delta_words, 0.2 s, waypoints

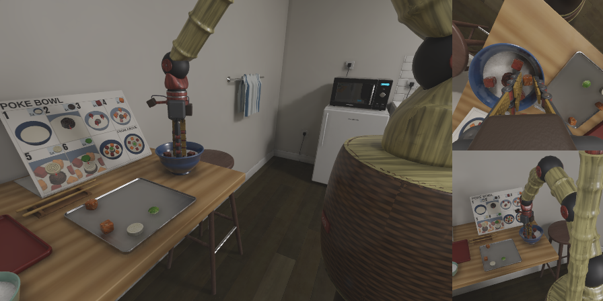R -154 286 736, -1 100 -1, 11 -1 -99, 27. Base. Camera 1242, 1 35 94, 100 -2 0

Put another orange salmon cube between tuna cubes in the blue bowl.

R up 4 open 9 B500500500
